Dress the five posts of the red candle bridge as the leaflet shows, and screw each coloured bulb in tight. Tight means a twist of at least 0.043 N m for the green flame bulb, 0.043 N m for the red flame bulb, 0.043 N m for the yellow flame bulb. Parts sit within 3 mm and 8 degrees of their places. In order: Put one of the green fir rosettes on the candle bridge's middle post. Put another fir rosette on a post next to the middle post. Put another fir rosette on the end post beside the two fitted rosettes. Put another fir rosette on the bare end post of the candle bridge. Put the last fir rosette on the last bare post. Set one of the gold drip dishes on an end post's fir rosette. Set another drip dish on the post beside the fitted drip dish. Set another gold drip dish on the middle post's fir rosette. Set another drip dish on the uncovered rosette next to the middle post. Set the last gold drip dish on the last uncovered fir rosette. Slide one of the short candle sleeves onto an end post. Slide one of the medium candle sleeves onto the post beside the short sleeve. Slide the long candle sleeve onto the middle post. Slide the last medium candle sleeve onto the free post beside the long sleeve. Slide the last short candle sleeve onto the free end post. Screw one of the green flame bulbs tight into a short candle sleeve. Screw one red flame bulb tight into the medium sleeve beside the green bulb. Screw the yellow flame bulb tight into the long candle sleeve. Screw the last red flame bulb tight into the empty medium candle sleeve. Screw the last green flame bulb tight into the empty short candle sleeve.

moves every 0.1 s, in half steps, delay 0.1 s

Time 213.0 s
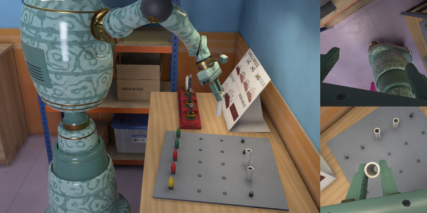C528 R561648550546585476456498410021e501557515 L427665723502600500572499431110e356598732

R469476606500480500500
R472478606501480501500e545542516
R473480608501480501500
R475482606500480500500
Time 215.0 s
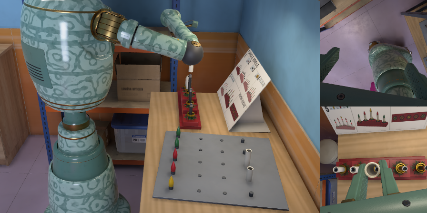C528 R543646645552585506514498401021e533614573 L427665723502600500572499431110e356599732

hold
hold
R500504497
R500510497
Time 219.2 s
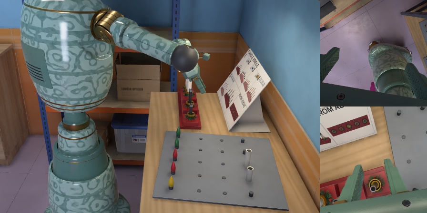C528 R556668593551585491486499401036e522599528 L427665722502600500572499431110e356599732

R548520398500518500500
R548520398500518500500
R550520397500518500500
R550520397500518500500
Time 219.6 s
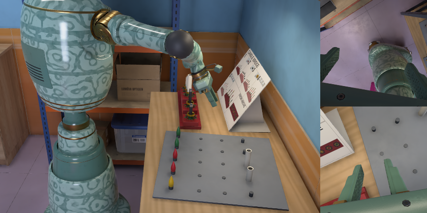C528 R566672571549586484473498404036e518585521 L427665723502600500572499431110e356599732

R550520400500518500500
R550520400500518500500
R551518401500518500500
R554520401499516499500
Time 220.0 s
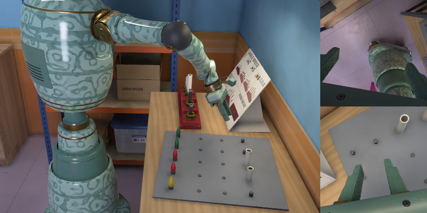C528 R577677550547586478460498408036e516580519 L427665723502600500572499431110e356599732

R553524402499516499500
R552526407500516500500
R544526421500514500500
R533528436500512500500
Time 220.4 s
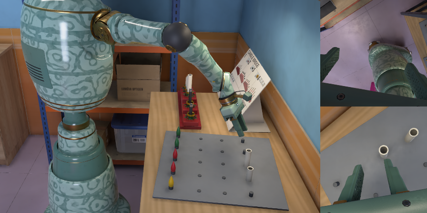C528 R588682530544586473450498413036e517583520 L427665723502600500572499431110e356599732

R520528459500508500500
R512524478
R504514493499502499500
R500504497
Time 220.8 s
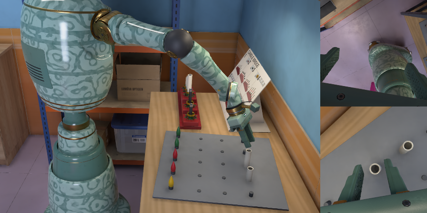C528 R591687524543585471447498415036e518587521 L427665723502600500572499431110e356599732

hold
hold
R500518503
R500538506
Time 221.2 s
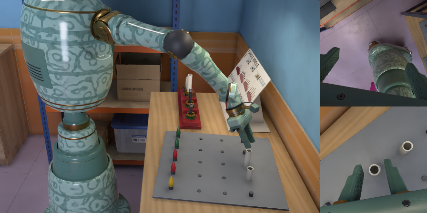C528 R591688524543585471446498416036e518589521 L427665723502600500572499431110e356599732

R499548504
R499548501
R500542500
R500530500
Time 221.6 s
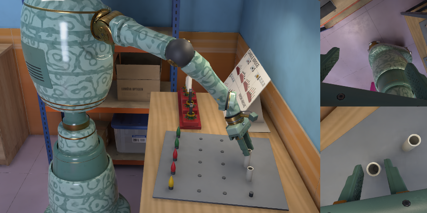C528 R591699524543585471446498416036e519597523 L427665723502600500572499431110e356599732

R500514500
hold
hold
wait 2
R499500499500500500481
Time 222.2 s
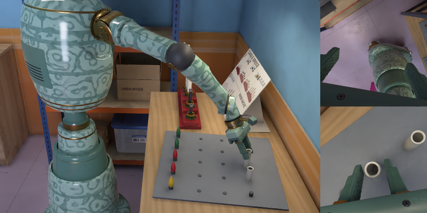C528 R591701524543585471446498416036e519599524 L427665723502600500572499431110e356599732

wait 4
R500498500500500500494
hold
hold
R500478500
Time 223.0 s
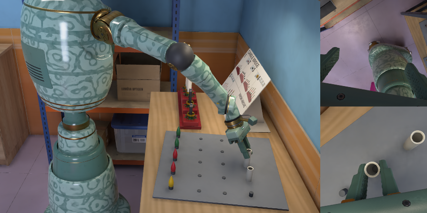C528 R591700524543585471446498416021e519599524 L427665723502600500572499431110e356599732

R500454503
R496430510501498501500
R488418522501496501500
R474424547500492500500
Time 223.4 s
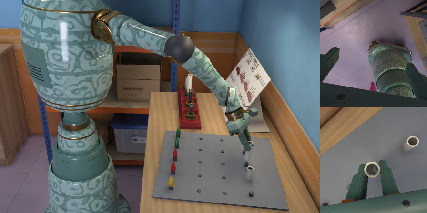C528 R590688527544585472448498415021e518588521 L427665723502600500572499431110e356599732

R461440570500490500500e487456488
R455458586500488500500
R453466595501486501500
R451472596501484501500
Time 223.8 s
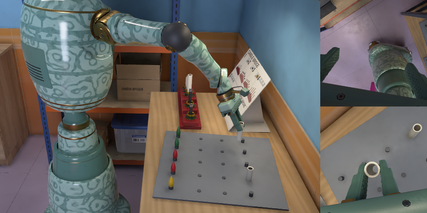C528 R583678541546585475454498411021e516581519 L427665723502600500572499431110e356599732

R450472598500484500500
R450472598500484500500
R453474597500486500500
R454474596501486501500
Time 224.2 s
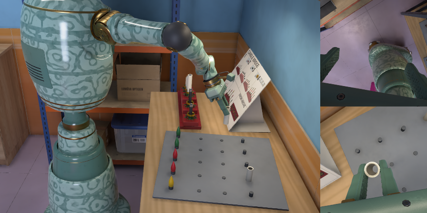C528 R572671564549585481466498406021e517582520 L427665723502600500572499431110e356599732

R453474595501486501500
R453474595500484500500
R453472597500484500500
R453472597500486500500
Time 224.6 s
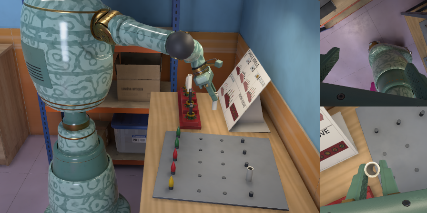C528 R562665585550585486476498403021e520592524 L427665723502600500572499431110e356599732

R453472595500486500500
R453474595500486500500e526570561
R453476595500484500500
R453478595500484500500
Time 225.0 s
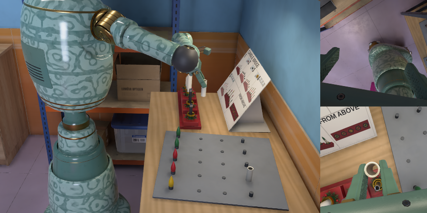C528 R552660605552585492487498401021e526607537 L427665723502600500572499431110e356598732

R453484592500486500500
R460496580500488500500
R469508564500490500500
R479516538500494500500
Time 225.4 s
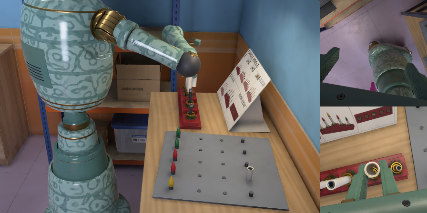C528 R544659623552585496496498400021e529617553 L427665723502600500572499431110e356598732

R490520518
R495514506
hold
hold
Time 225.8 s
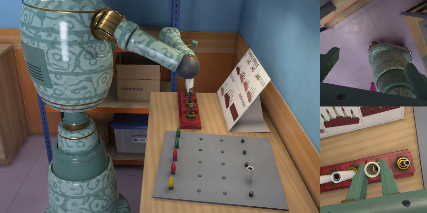C528 R543661625552585497497498400021e529620556 L427665723502600500572499431110e356598732

hold
R500504497
R500510497
R500518497
R499522499500498500500
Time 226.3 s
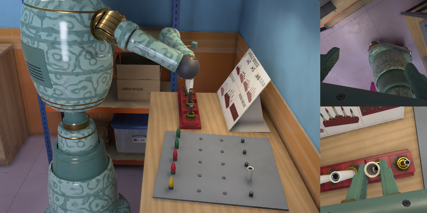C528 R543663625552585497497498400021e528621555 L427665723502600500572499431110e356598732

R497514500
hold
R500500500
hold
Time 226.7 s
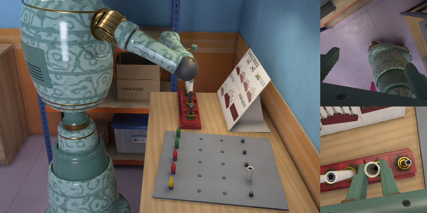C528 R543666625552585497498498400021e528622555 L427665723502600500572499431110e356598732

hold
R499524499
R500550497
R501566499
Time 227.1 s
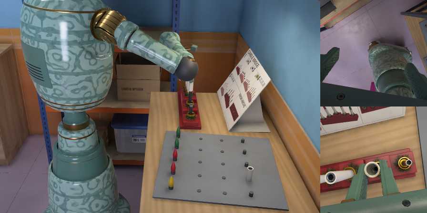C528 R542669625552585497498498400021e526624554 L427665723502600500572499431110e356598732

R500568500
R499554499
R499536499
R499516499
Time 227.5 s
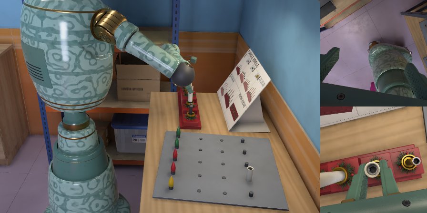C528 R543682625552585497498498400021e524628554 L427665723502600500572499431110e356598732

R500504500
hold
hold
R500500500500500500515
hold
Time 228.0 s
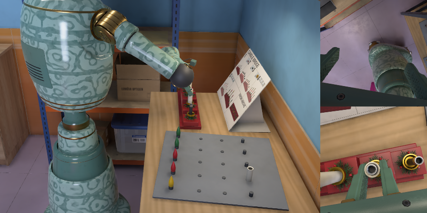C528 R543683625552585497498498400026e524628554 L427665723502600500572499431110e356598732

hold
hold
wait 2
R499476499
R500452497
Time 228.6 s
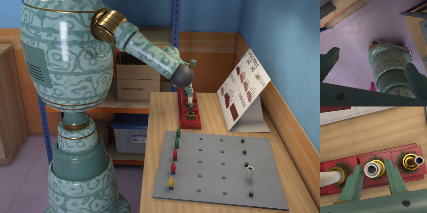C528 R542682625552585497498498400036e524628554 L427665723502600500572499431110e356598732

R504428493500502500500
R509420481500504500500
R524440446500510500500
R538474413500516500500
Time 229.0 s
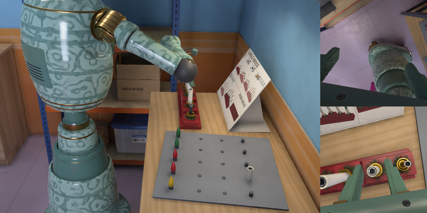C528 R545667620552585496495498400036e527620549 L427665723502600500572499431110e356598732

R545496396500518500500
R547504394500518500500
R545508396500518500500
R542510396500518500500
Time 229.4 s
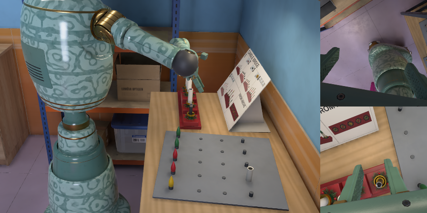C528 R554668597551585489481499402036e524604532 L427665723502600500572499431110e356598732

R544512394499518501500
R545512393499518501500
R544512394500518500500
R541512394500518500500
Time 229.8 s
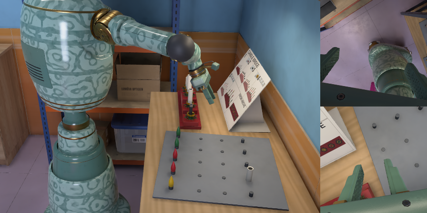C528 R563671575549586482469499405036e519587522 L427665723502600500572499431110e356598732

R540516393500518500500
R538518392500518500500
R538520395500518500500
R537520396500518500500
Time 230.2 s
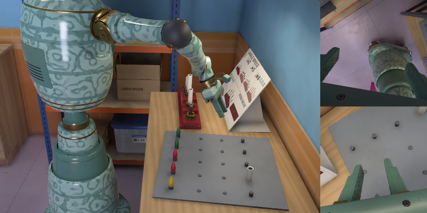C528 R571674555546586477458499409036e516579520 L427665723502600500572499431110e356598732

R537522396500518500500
R535524395499518499500
R537526396499518499500
R537528399500518500500
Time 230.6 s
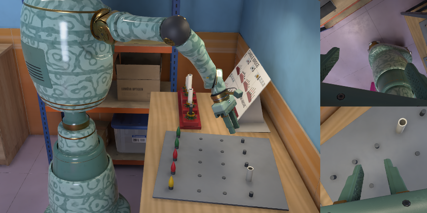C528 R579680529543585470445498417036e515576519 L427665723502600500572499431110e356598732

R534530399500516500500
R533532403500516500500
R528534418500514500500
R522536436500512500500
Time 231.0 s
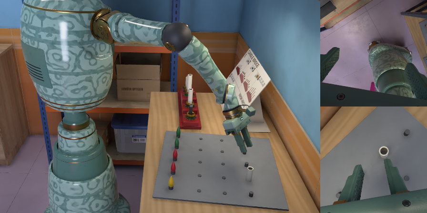C528 R586687509539586466435499424036e517583520 L427665723502600500572499431110e356598732

R513532458
R506526478499504499500
R501514493
hold
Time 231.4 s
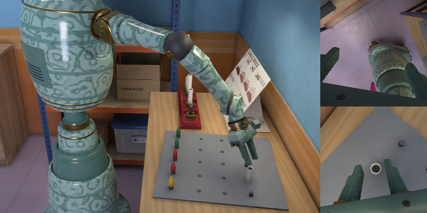C528 R588692503538585464433499426036e518589521 L427665723502600500572499431110e356598732

R500500500
hold
R500502500
R500518500
R500536500
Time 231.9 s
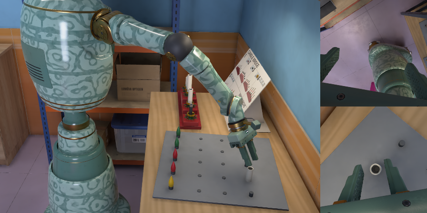C528 R588693503538585464433499426036e518591521 L427665723502600500572499431110e356598732

R499550501
R499552501
R499542501
R500528500500500500500
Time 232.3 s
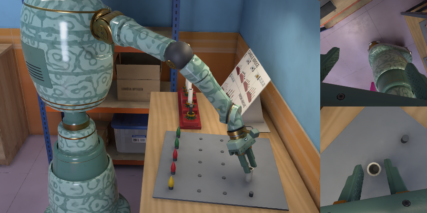C528 R588702503538585464433498426036e518599523 L427665723502600500572499431110e356598732

R500512500
hold
hold
R499500499
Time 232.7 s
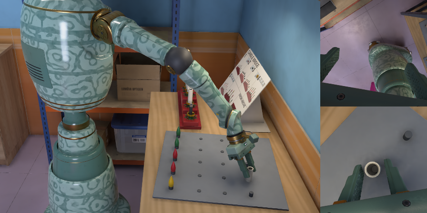C528 R588706503538585464433498426036e519602524 L427665723502600500572499431110e356598732

R499500499500500500481
hold
hold
hold
hold
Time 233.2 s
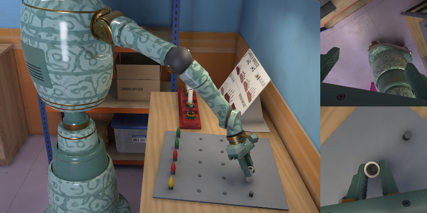C528 R588706503538585464433498426021e518602524 L427665723502600500572499431110e356598732

R500498500500500500494
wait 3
R500480500
R499456501
R495430509
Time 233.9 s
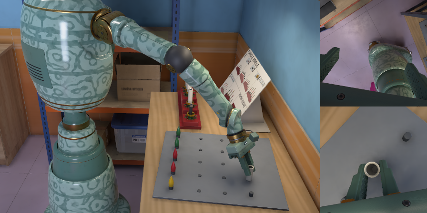C528 R588703503538585464433498426021e518601523 L427665723502600500572499431110e356598732

R488418522500498500500
R476428551501494501500
R463448577501492501500
R455466592499492501500e487460491
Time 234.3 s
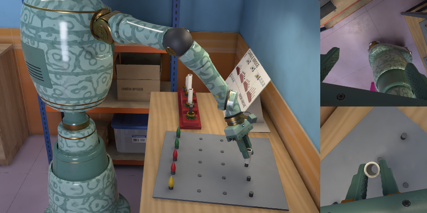C528 R584687513539585465435499424021e517582520 L427665723502600500572499431110e356598732

R454476596500492500500
R456482597501490501500
R454482596501490501500 L500498500
R453484597500490500500
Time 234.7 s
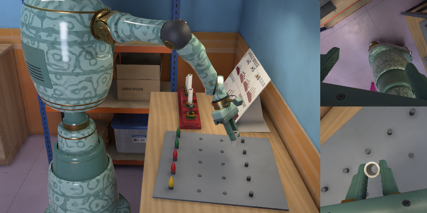C528 R574682533541585468441498420021e515578519 L427665723502600500572499431110e356599732

R451484596500490500500
R451484596501490501500
R454484596501490501500
R454484596500492500500
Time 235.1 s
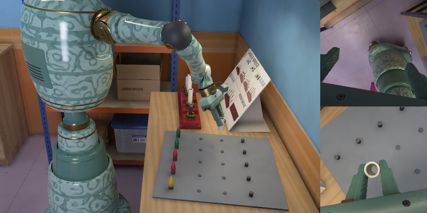C528 R565679554543585471447499415021e517582520 L427665723502600500572499431110e356599732

R454482596500492500500
R453482597500490500500
R454484596500490500500
R454484596500490500500
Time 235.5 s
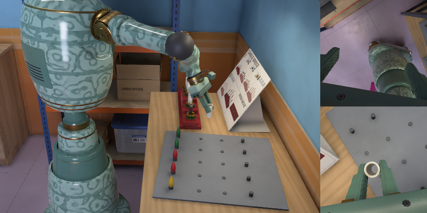C528 R555675575545585474453498412021e520593524 L427665723502600500572499431110e356599732

R454484596500490500500
R454488596500490500500e520584558
R457494593500492500500e519580568
R462504581500492500500
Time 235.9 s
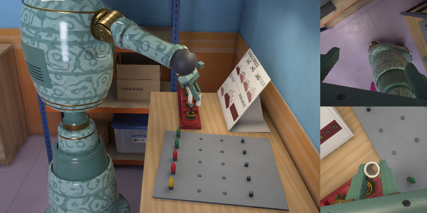C528 R547672592547585477458499409021e523607531 L427665723502600500572499431110e356599732

R469514564500494500500
R481520539500496500500
R491522519
R495516506
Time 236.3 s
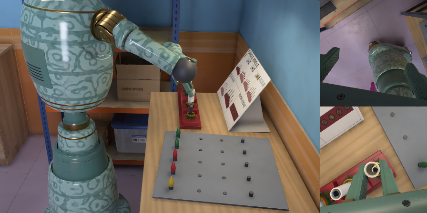C528 R542676604548585479462498408021e525620544 L427665723502600500572499431110e356599732

hold
hold
hold
R503502497
R503506497
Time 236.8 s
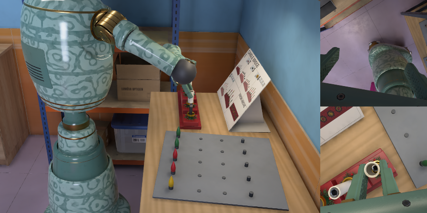C528 R542677605548585479462498408021e525620544 L427665723502600500572499431110e356599732

R501514499
R499520499
R499516499
hold
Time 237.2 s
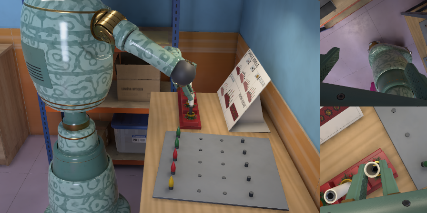C528 R542680605548585479462499408021e524622544 L427665723502600500572499431110e356599732

hold
hold
R499518499
R499538499
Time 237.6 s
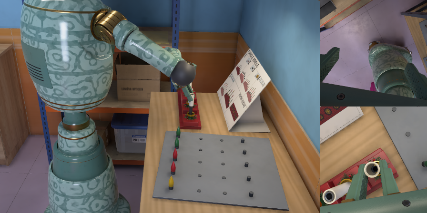C528 R542682605548585479462499408021e524622544 L427665723502600500572499431110e356599732

R499548499
R499548499
R499538499
R496526499
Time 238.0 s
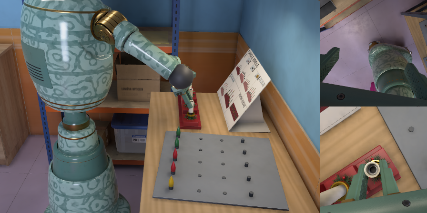C528 R542691605548585479462499408021e522626545 L427665723502600500572499431110e356599732

R499512499
hold
R499500499
hold
R499500499500500500515
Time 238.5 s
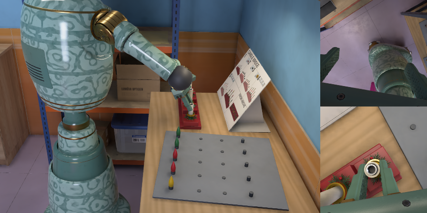C528 R542693605548585479462499408021e522627545 L427665723502600500572499431110e356599732

hold
hold
hold
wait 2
R489480503
